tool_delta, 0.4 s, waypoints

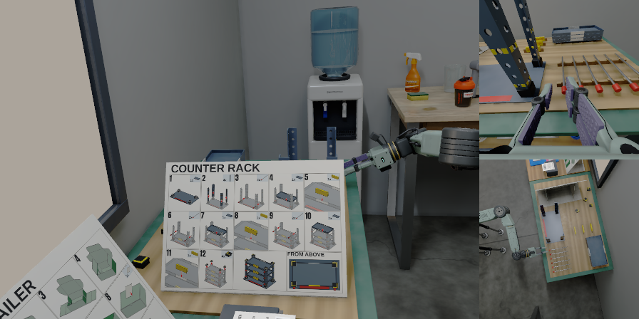R 321 557 1388, -91 39 15, 19 7 98, 24. Base. Camera 627, -2 33 94, 100 7 0

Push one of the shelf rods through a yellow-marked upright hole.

R498510508497511493500
